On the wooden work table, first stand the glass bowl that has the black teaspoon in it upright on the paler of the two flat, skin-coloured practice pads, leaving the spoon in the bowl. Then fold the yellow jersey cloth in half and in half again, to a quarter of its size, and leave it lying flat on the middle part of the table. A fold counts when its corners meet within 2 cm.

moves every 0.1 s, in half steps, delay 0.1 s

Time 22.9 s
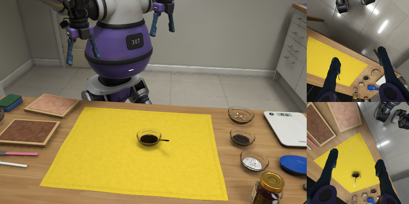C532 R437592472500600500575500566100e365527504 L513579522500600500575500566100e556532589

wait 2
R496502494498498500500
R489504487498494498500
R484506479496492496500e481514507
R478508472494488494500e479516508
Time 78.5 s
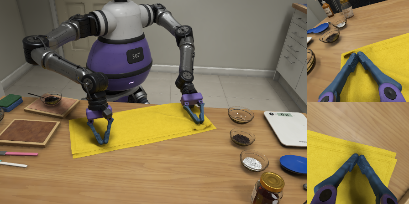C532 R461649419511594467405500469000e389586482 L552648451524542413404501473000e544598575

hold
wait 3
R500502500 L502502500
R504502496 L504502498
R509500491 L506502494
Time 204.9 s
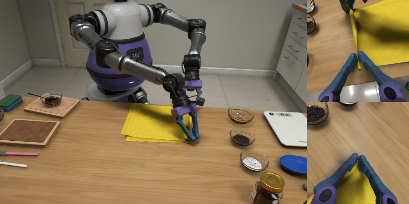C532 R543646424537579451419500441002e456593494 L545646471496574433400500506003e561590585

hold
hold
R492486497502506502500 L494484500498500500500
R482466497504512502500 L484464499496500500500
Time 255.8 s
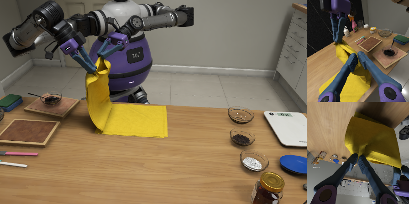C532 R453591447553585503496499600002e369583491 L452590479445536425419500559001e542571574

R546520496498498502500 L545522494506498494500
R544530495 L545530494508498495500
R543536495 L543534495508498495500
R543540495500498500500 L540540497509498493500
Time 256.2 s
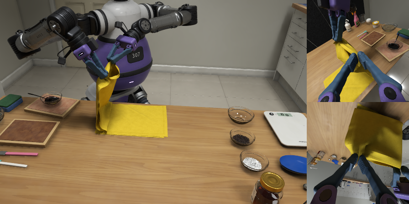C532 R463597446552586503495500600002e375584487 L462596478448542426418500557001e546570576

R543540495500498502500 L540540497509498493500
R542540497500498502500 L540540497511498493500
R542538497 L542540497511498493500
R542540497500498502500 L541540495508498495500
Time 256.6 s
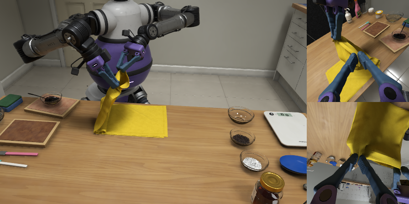C532 R473605445551586504493499600002e382586485 L471605477451550428417500556001e550572578

R540540497 L541540495508500495500
R541536495498498502500e529502490 L540538497509500493500
R538536497498498504500e531502490 L538538497509500493500e509512507
R536534497500498504500 L538538497508500495500
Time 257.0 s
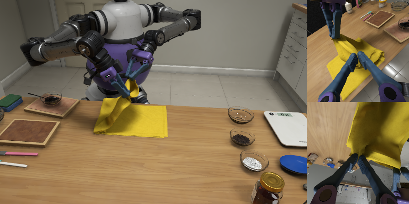C532 R482614444549587504492500600002e388588483 L480614477454557432417500556001e552576579

R536536497500498504500 L536536497508502495500
R536536497 L536536497506502494500
R534536499500498504500 L536536497506502494500
R534536499500498504500 L534536499506502494500
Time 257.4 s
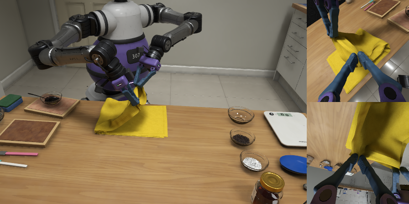C532 R490622444546589505490499600002e396591481 L488622476456562436418501557001e554580580

R536536497498498504500 L532536499508502495500
R534534497498498504500 L534534497508502495500
R534534497500498504500 L534534497506502494500
R534536499500498504500 L534534499506502494500
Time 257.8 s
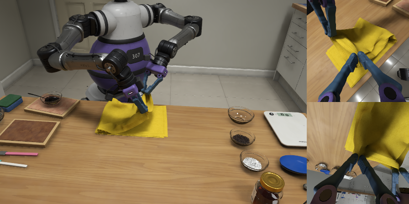C532 R498630443543590505489499599002e404593480 L496630476457568440419500559001e555585580

R534534499500498504500 L532534499506502494500
R526526498498498504500 L526528498506500496500
R520518498 L518518497504500498500
R510510499 L510510499
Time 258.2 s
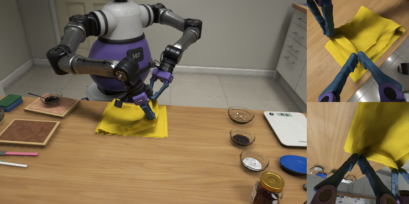C532 R504637443540591506487500599002e413595480 L502636475459572444419500559001e555589580

hold
hold
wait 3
L498498500
hold
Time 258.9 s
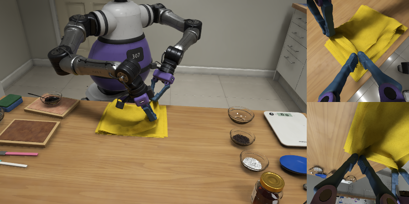C532 R505638443540591505487500599002e414596480 L503637475459572444420500559001e555590580

hold
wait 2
R504500500 L502500500
R508500499 L506500500
R512498499 L512498501
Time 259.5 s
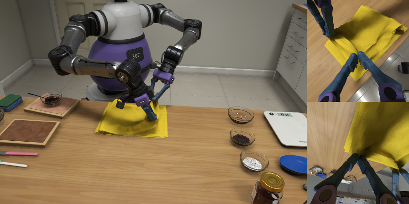C532 R506638443540591505487500599002e414596480 L503637475459572444420500559001e555590580

R514498499 L514498499
R514498499 L514500499
R516498499 L514500499
R516498501 L514498501
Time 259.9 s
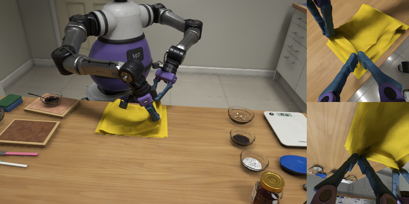C532 R509637443540591506487500599002e417596481 L506637475459572444420500559001e556590581

R514500501 L514498501
R512500499 L510500501
R510500499 L508500499
hold
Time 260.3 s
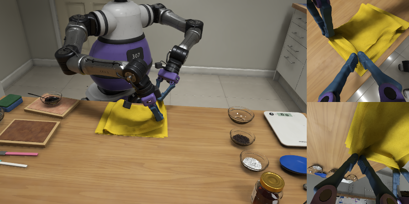C532 R512637443540591506487500599002e421595481 L509636475459572444420500559001e557590582

hold
hold
R500500500
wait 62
R502506500500500502500 L502506500
R504512500 L504512500
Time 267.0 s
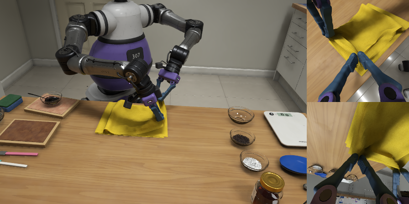C532 R512637443540591505487500599002e421595481 L509636475459572444420500559001e557590582

R506518500500498504500 L506518500
R506522498500498504500 L506522500
R508524499500498504500 L508526501
R508526499500498504500e516498503 L508526501
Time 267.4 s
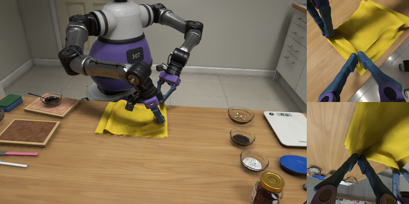C532 R513641443538592506486499599002e424596482 L510640475459572444420500559001e557593582

R508524501500498506500e516498505 L508524499
R506522500498498506500 L506524498
R506520500 L504518500
R504514498500498502500 L504512500
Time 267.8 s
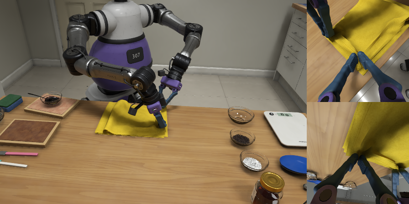C532 R515646443534594506484499599002e428597482 L512646475459572444420500559001e556596582

R502506500 L502508500
R502502500
L500500500
R500500500
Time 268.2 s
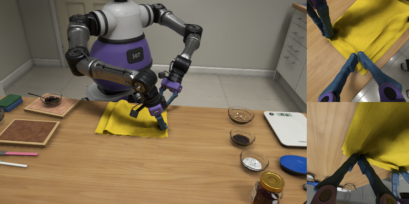C532 R515648443533594506484499599002e430597483 L512647475459572444420500559001e556597582

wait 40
R500498500 L500498500
R494488500500500498500 L494488502
R486474501500502496500 L486474503498500502500
R476456502500504494500 L476460504496500502500
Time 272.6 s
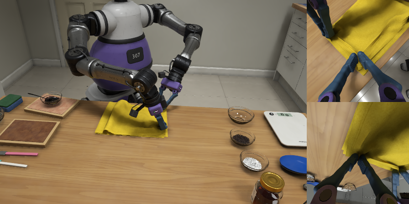C532 R515646443534594506484499599002e427597482 L511645475459572444420500559001e557595582

R470444504501504492500 L469448506496498502500
R466440503503504490500 L465444505496498504500
R464440503503504490500 L463442505494500506500
R462442503503504492500 L461442505494500506500
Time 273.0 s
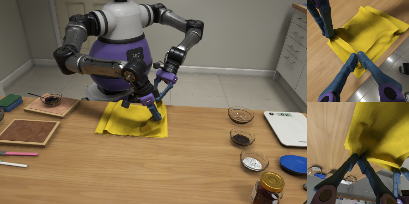C532 R509636443540592505487500599002e418595481 L505636476458569441419500559001e558590583

R458442503500502494500e448480498 L457442505494498506500
R454444502500502494500e446478500 L454442502491498507500
R452444502500502494500 L452446504489498507500
R450444502502502494500 L452448504489500507500
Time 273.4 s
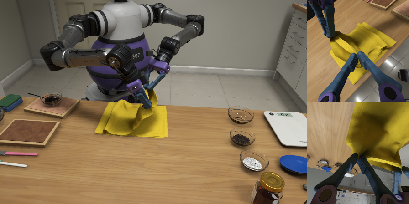C532 R499623444545589505490500599002e406591480 L496623477456564437418500558001e558583582

R448444504502504494500 L452448504489500507500
R448446504500504494500 L448448504489500509500e489468493
R446448502500502496500 L444446504489500509500
R444450504500502496500 L444448504489500507500
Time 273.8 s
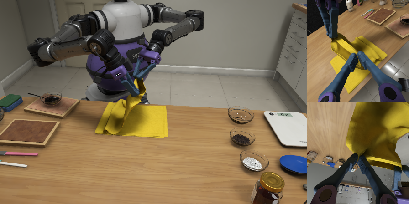C532 R488610445549587504492500600002e395587481 L485611478452556432418500557001e556577581

R444450504 L446454504489502507500
R444450504502502498500 L448456504489502507500
R444452502502504498500 L448458504489502507500
R444458504 L444460504489502507500
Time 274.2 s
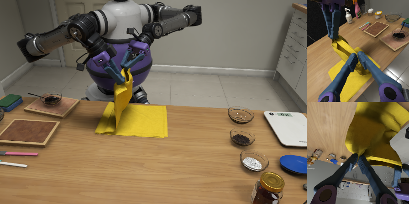C532 R475599445552586503494500600002e385584483 L473600478449547428418500558001e552571580

R444462504500502498500 L442464503491502507500
R444468504 L446468504492504505500
R442472503 L448474504494504506500
R446478504 L448484504494504506500
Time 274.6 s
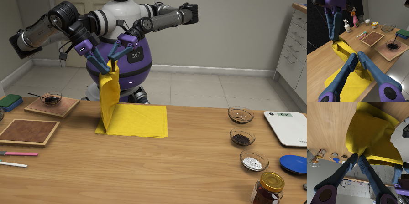C532 R461590446553585502496499600002e375582487 L459591479445539426420501560001e545569576

R450486504 L448490504496504504500e469500486
R456496503 L452498502496504504500e473504488
R460502503 L456506503498504502500
R470506502 L468510503498504502500
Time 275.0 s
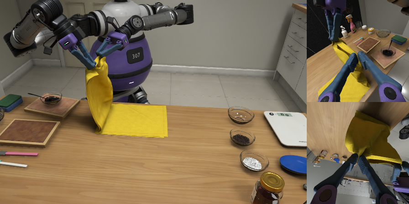C532 R451587447553585503496499600002e370582490 L448590480442535427422500562001e540569574

R480506500 L478506502
R492502499 L490504501500502500500
hold
R500500500 L500500500
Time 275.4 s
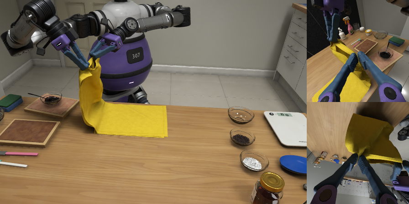C532 R446588447553585503496499600002e366582492 L443591480440534427423500564001e537571572

hold
hold
hold
hold
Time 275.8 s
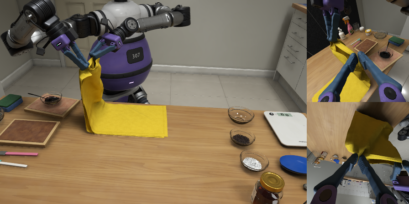C532 R446588447553585503496499600002e366582492 L443591480440534428423500564001e537571572

hold
hold
hold
hold
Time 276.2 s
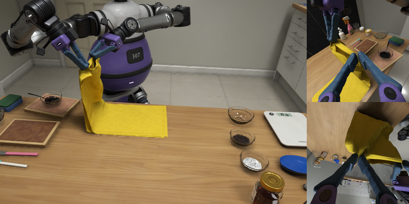C532 R446588447553585503496499600002e366582492 L443591480440534428423500564001e537571572

hold
hold
hold
hold
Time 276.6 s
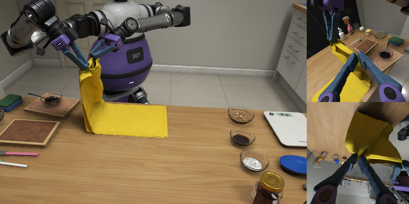C532 R446588447553585503496499600002e366582492 L443591480440534428423500564001e537571572

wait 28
L502500500
R508500499 L510502501
R520502498 L522502500502498498500
R534504499 L536502497502496498500
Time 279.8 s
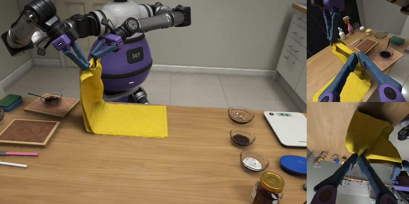C532 R447588447553585503496499600002e367582492 L445591480440535428423500564001e538571572

R542506497e525496488 L546504496504496498500
R544510495 L550510496504496496500
R546512498 L550512498504496494500
R548520498500498500500 L546516498506496494500
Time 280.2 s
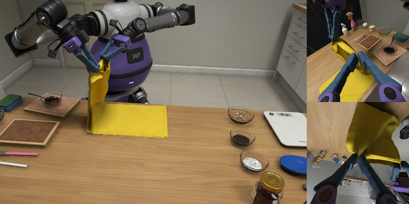C532 R456590446553585503496499600002e372582489 L455593479444538427421501561001e543570575

R548526496500498502500 L546520496508498495500e519492512
R548530496 L544524495508498495500e519496512
R548530498 L544526497506496494500e517500509
R546532498498498502500 L544532497506496494500
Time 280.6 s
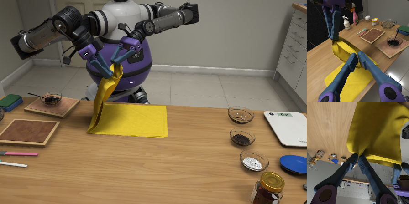C532 R469597446552586504495499600002e381584485 L466598479448545428419500559001e549569578

R546534498 L546532496508498495500
R546536496500498502500 L546534496508498495500
R543536495 L546534498508498495500
R542536497500500502500 L542534497508498495500
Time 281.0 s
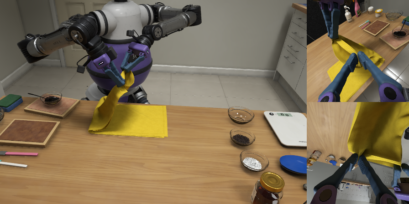C532 R478604445550586504493499600002e386585483 L475605478450550429418500558001e552571580

R542538497 L538534497506498494500
R542538497498498502500 L538536497506500494500
R540538497498498504500 L540538497508500495500
R538538499500498504500 L540538497508500495500
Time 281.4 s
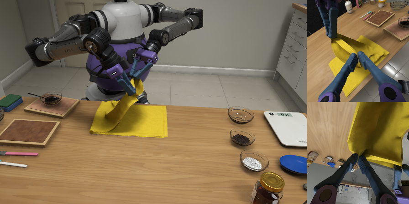C532 R487612444548587504492500600002e394588481 L484613477453556432418500557001e555575581

R538538497500498502500 L540538499508500495500
R536538497500496502500e535504495 L536536499506500494500
R534538499500496504500 L532534497506502494500
R528530498 L524528498506502494500
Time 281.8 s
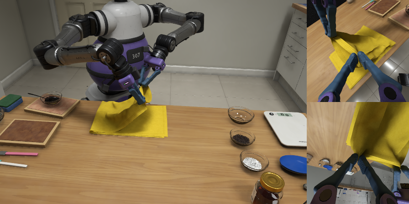C532 R495621444546589506490499599002e402590480 L493621477455562436418500558001e557580582

R518522499498498502500 L518520499
R508510501
L504502500
R500500500 L500500500
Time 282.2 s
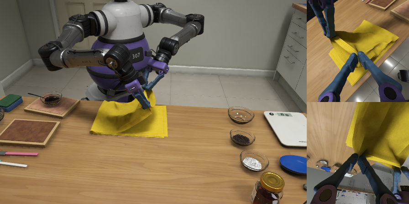C532 R499625444545589505488500599002e406591480 L496625477456564438419500558001e558583582

hold
hold
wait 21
R506500498 L506500500
R512500499 L510500499502500498500
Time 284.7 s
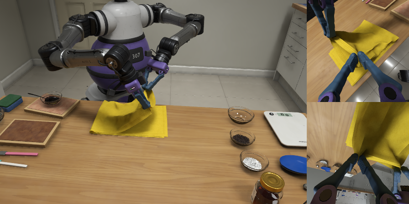C532 R499625444545589505488500599002e406591480 L496625477456564437419500558001e558583582

R520502498 L518502497
R526508498 L522506498502500498500
R526518498500500502500 L522518500504500498500
R522528500500498504500 L520528500504502498500
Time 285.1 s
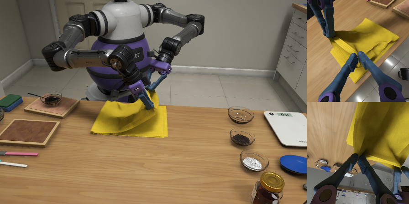C532 R504626444545589506488499599002e412592480 L500626476457566439419501558001e558584583

R518534497500498506500 L520532498504502496500
R518536497500498506500 L520532500504500496500
R518534499498498504500 L518534499504500496500
R518532499498498504500 L518532499504502496500
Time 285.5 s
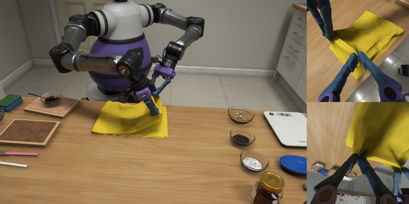C532 R508633443541591506487499599002e418594480 L505633476458569441419500559001e558588583

R514528499500498504500 L514524499
R510520499500498504500 L510518499502500498500
R506510500
L502502500
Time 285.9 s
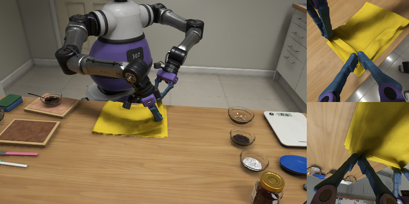C532 R511639443538592507485499599002e422595481 L507638476458571443420500560001e557590582

hold
hold
hold
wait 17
R502504500 L502504500
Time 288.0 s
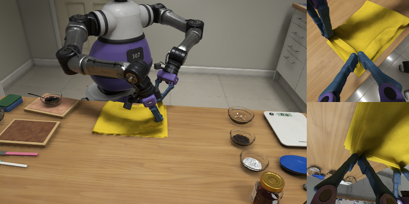C532 R511639443538592506485499599002e422595481 L508638476458571443420501559001e558590583

R504510498 L504508500
R508516499500498502500 L508514501502500500500
R510518499 L510518501
R510518499498498502500 L510520501502500498500
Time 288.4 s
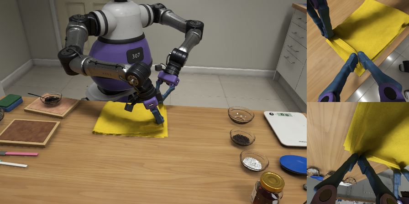C532 R513641443537593507484499599002e423596481 L509640476458571444420500559001e558591583

R508518499498498502500 L510518501
R508518499500500502500 L508518501
R506518498500500504500 L508518501
R504518498 L508518501
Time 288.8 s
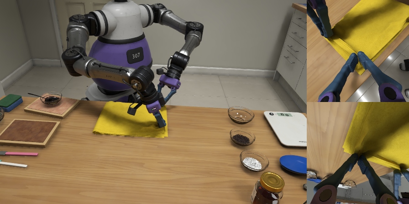C532 R514645443536593507484499599002e427597482 L511644476459572444420500559001e557594583

R504518500500500502500 L508516501
R504516500500500502500 L506512498
R504510500 L504508498
L500506500
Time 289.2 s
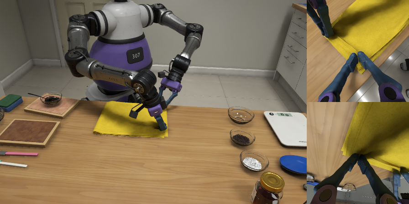C532 R515649443534594507483499599002e429598483 L512648476459572444420500559001e557596583

R500504498
hold
hold
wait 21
R500502500500500502528 L500500500
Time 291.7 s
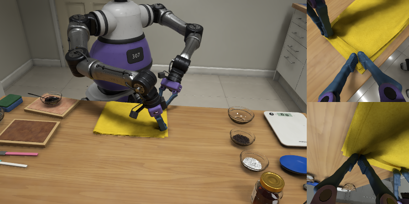C532 R515649443534594507483499599002e430599483 L512648476459572444420500559001e557596583

hold
L502498500
R500502500
L500500500
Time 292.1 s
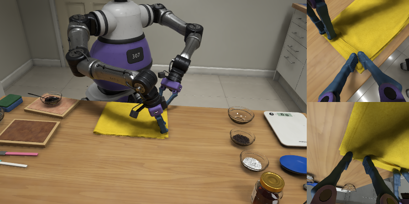C532 R515649443533594506483499599030e430598483 L512648476459572444420500559001e557596583

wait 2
L500500500
hold
L502498502
L502500506
L502500506
L502500506
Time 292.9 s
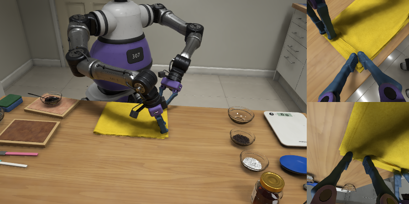C532 R515649443533594506483499599030e430598483 L512647477459572444420500559001e558596584

L502500506
hold
hold
L500502500
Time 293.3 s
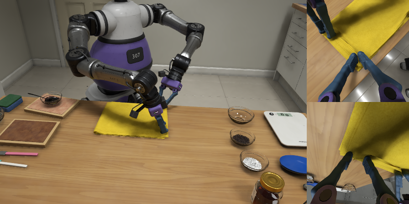C532 R515649443533594506483499599030e430598483 L513647478459572444420500559001e559596585

hold
hold
hold
hold
L502502502
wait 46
R500494500
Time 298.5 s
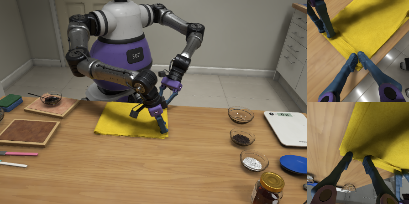C532 R515649443533594506483499599030e430598483 L513648478459572444420500559001e559596585

R500484500e496484498
R500472498 L500500500
R500460498
R500458500
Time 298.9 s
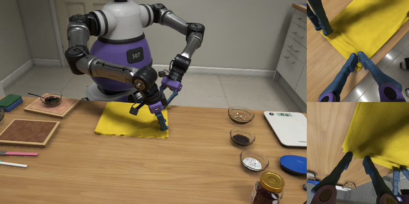C532 R515644443533594506483499599030e430596483 L513648478459572444420500559001e559596585

R500460500
R500468500
R500478500
R502488500
